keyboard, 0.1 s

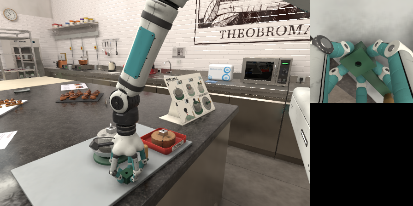R -90 384 504, 0 100 -1, 60 1 80, 34, tips 0 -32 146, 25 -7 146, 13 18 146, -13 18 146, -25 -7 146. Camera 411, 0 27 96, 100 1 0

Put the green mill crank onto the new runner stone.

> x15 index 0 -2 0 middle 1 0 0 ring -1 -1 0 little 0 -1 0
